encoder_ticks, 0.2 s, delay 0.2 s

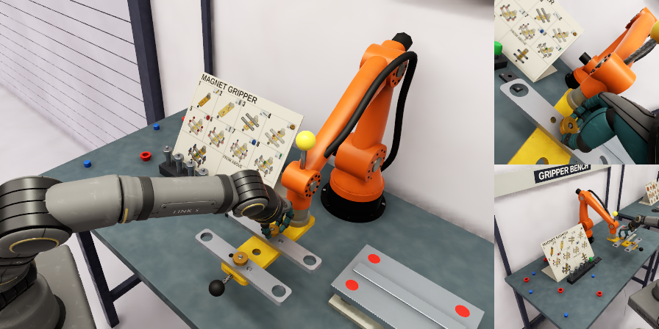R joints -118 -35 -126 87 -6 39 -31, 566 -126 172, 1 6 -100, 97 24 3, 21, tips 12 20 104, 18 54 106, 4 52 104. Torso joints 553. Base. Camera 204 -597 782, 42 68 -60, 86 -52 1
706,1655,609,3036,1983,2492,1691,21,12,20,104,18,54,106,4,52,104,553,0,0,2048

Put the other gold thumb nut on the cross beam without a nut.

645,1760,530,3128,1861,2387,2053,6,17,34,101,17,42,102,4,51,104,553,0,0,2048
